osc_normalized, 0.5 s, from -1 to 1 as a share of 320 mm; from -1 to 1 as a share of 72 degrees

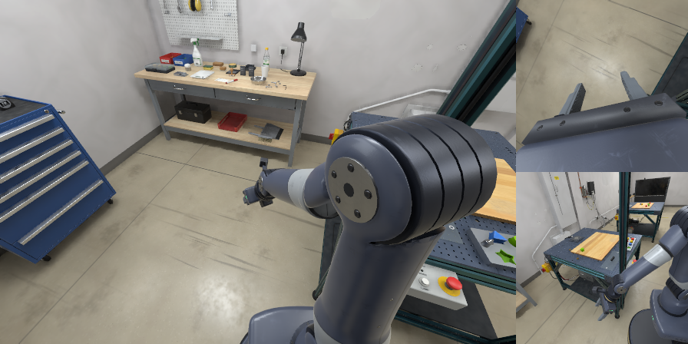R 484 161 140, 49 22 -84, 41 -91 0, 69. Base. Head 0 43. Camera 23 154 691, 73 0 -68, 0 -100 0

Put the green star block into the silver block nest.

[0.000, 0.000, 0.000, 0.000, 0.000, 0.000, -0.25, 0.157, 0.207, -0.117, 0.000, 0.000]
